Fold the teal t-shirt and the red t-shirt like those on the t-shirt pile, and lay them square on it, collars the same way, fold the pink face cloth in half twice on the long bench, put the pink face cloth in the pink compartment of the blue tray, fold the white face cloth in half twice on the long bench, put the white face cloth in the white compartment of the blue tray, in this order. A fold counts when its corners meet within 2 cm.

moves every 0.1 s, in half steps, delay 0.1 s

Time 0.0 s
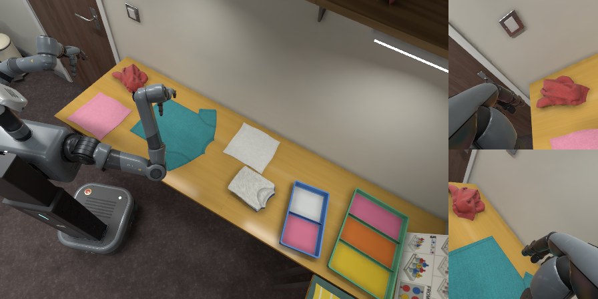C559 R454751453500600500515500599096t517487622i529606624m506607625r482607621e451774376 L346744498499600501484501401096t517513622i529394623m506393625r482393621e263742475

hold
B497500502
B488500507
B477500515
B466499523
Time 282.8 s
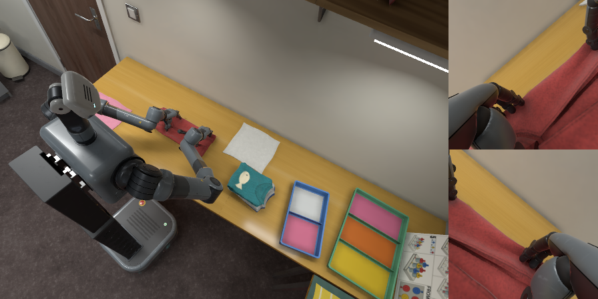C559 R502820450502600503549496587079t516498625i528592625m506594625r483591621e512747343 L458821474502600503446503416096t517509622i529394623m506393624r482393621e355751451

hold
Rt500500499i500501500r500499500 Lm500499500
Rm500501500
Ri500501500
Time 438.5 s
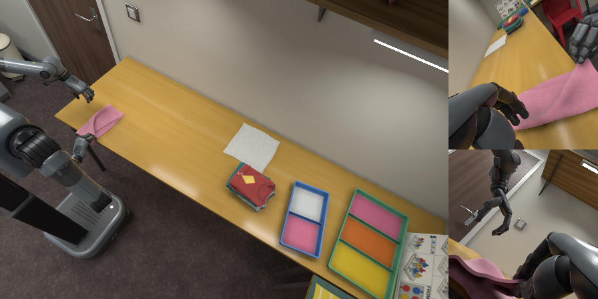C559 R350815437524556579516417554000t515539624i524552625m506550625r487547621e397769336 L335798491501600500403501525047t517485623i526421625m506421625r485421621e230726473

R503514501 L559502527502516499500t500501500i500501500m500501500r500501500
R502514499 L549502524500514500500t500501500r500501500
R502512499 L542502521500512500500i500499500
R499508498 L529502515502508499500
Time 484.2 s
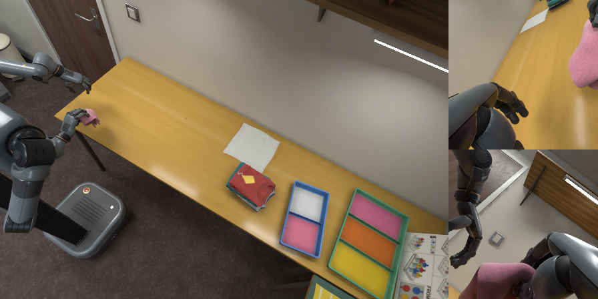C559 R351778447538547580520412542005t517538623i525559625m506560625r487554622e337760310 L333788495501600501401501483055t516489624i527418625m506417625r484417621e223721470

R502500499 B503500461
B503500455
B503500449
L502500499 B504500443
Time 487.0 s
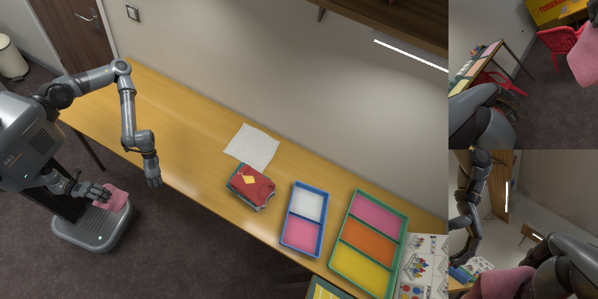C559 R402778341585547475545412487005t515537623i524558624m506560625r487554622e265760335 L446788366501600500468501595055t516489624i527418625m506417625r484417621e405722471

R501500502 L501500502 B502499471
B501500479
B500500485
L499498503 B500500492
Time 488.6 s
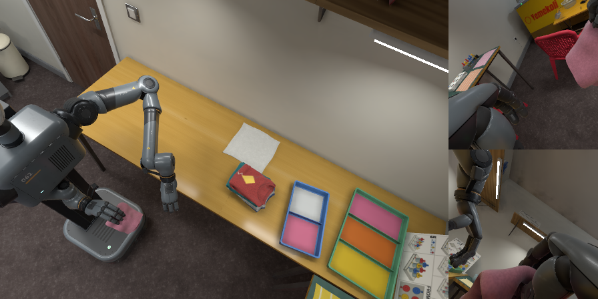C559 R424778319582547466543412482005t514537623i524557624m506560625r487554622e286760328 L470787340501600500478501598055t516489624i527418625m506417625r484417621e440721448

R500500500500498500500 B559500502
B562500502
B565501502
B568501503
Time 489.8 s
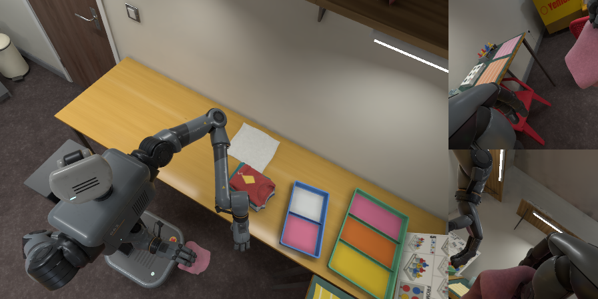C559 R502778280582547467543412483005t514537623i524557624m506560625r487554622e364760287 L548788301501600500478501597055t516489624i527418625m506417625r484417621e517721409

B573500500
B572500500
B570500501
B567500501
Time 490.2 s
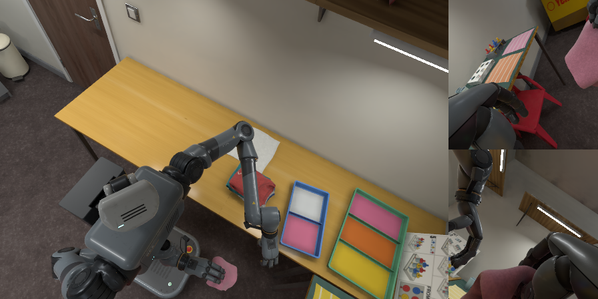C559 R530778266582547467544412483005t514537623i524557624m506560625r487554622e392760272 L576788286501600500477501597055t516489624i527418625m506417625r484417621e545721395

B565501501
B562500500
B558500499
B554500499
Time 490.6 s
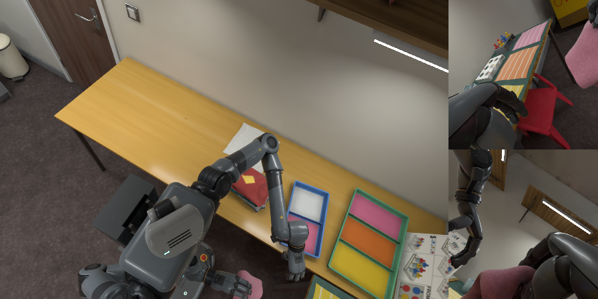C559 R556778253582547468544412483005t514537623i524557624m506560625r487554622e417760259 L602788274501600500477500597055t516489624i527418625m506417625r484417621e570721382

B550500501
B546500500
B542500500
B537500500
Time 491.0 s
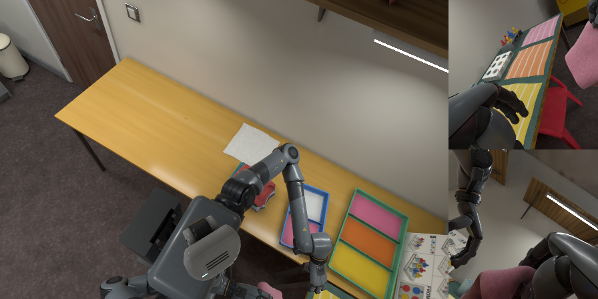C559 R575778243582547467544412483005t514537623i524557624m506560625r487554622e437760249 L621788264501600500477500597055t516489624i527418625m506417625r484417621e590721372

B531500500
B526500500
B521500500
B515500500
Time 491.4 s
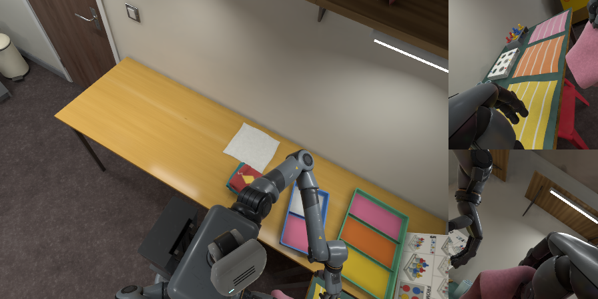C559 R588778237582547467544412483005t514537623i524557624m506560625r487554622e449760243 L634788258501600500477500597055t516489624i527418625m506417625r484417621e602721366

B510500500
hold
hold
hold
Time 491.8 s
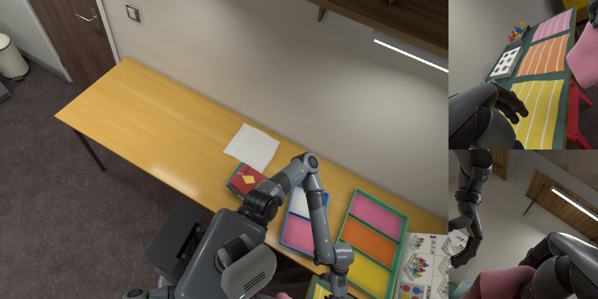C559 R592778235582547468544412483005t514537623i524557624m506560625r487554622e454760241 L638788256501600500477500597055t516489624i527418625m506417625r484417621e606721364

hold
hold
hold
B500500502
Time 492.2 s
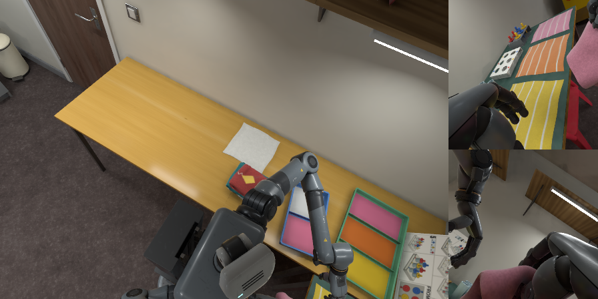C559 R592778235582547467544412483005t514537623i524557624m506560625r487554622e454760241 L638788256501600500477501597055t516489624i527418625m506417625r484417621e606721364

B501500509
B502500520
B504500532
L501500502 B505500542
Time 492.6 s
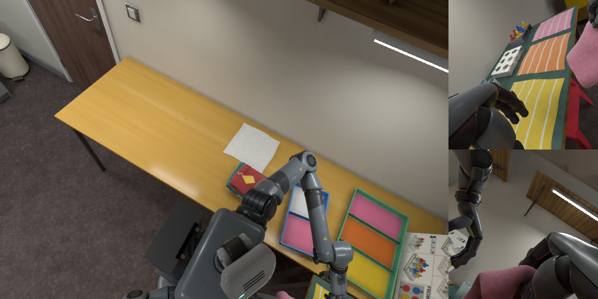C559 R593778237583547469544412484005t514537623i524557624m506560625r487554622e455760239 L638788259501600500475500597055t516489624i527418625m506417625r484417621e605721366

B506500551
R501500502 L501500502 B507500559
B508500566
L501500502 B509501572
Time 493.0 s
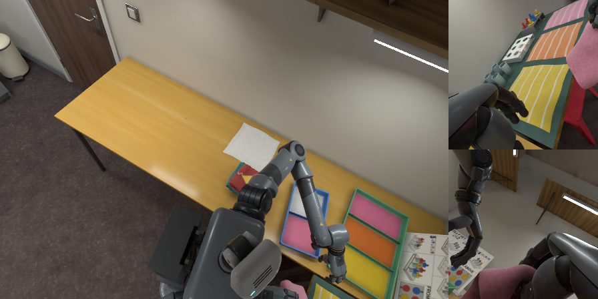C559 R600778248586547482546412491005t515537623i524558624m506560625r487554622e463761231 L642788276501600500461500592055t516489624i527418625m506417625r484417621e593721378

R501500502 B509501577
B510501580
B510501581
L498500501 B510501581
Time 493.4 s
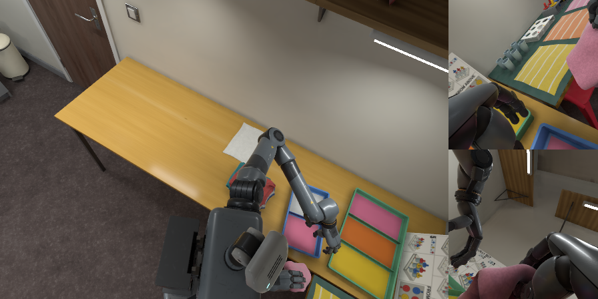C559 R607778267588547501547412501005t515537623i524558624m506560625r487554622e477761220 L642788304501600500442501581055t516489624i527418625m506417625r484417621e572721392

B509501580
B509501577
B509501573
B508501567
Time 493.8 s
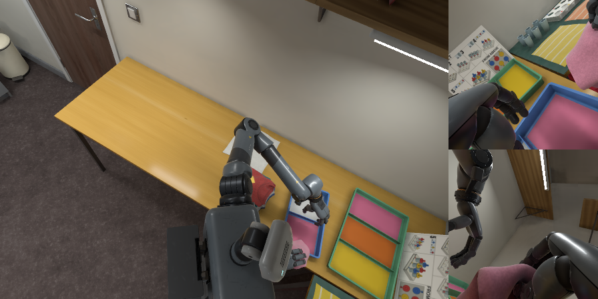C559 R610778289586547522545412512005t515537623i524558624m506560625r487554622e495761212 L635788333501600500424501565055t516489624i527418625m506417625r484417621e546721401

B507501559
B506501550
B505500541
L501498497 B504500531
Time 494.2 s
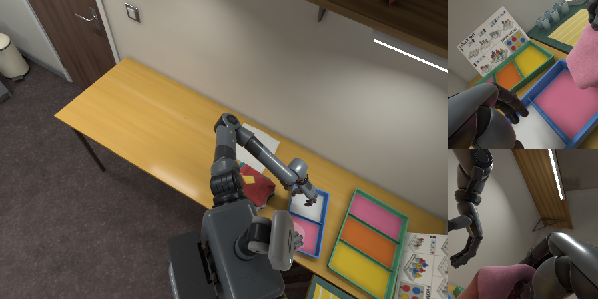C559 R609778305580547537542412520005t516537623i524558624m506560625r487554622e510761209 L625788353501600500414501551055t516489624i527418625m506417625r484417621e526721405

R501500497 B503500521
B501500510
R501500497 L501500497
hold
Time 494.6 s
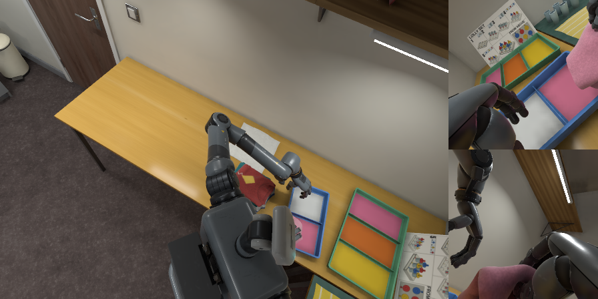C559 R608778312578547542541412523005t516537623i524558624m506560625r487554622e515761209 L621788360501600500410501544055t516489624i527418625m506417625r484417621e518721405

hold
hold
hold
hold
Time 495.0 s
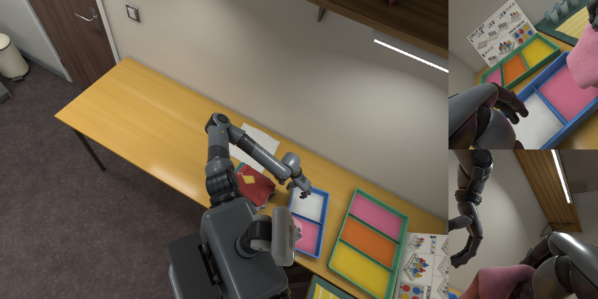C559 R608778311578547542541412523005t516537623i524558624m506560625r487554622e515761209 L621787360501600500410501544055t516489624i527418625m506417625r484417621e518721405

R504500501500496500500
R513500502500492500500
R525500504500486500500
R534500507498478501500
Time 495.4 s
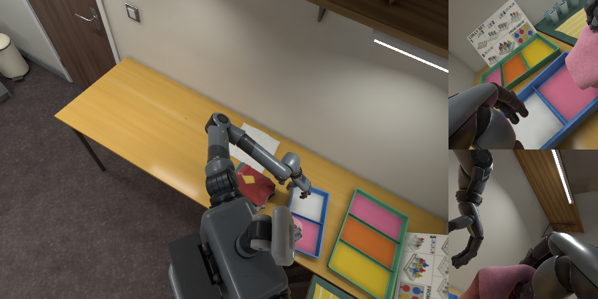C559 R609778311576547545540412524005t516537623i524558624m506560625r487554622e516761209 L621787360501600500410501545055t516489624i527418625m506417625r484417621e518721405

R543500508498472501500
R548500508499470503500
R551500511499466503500
R554502514500464500500
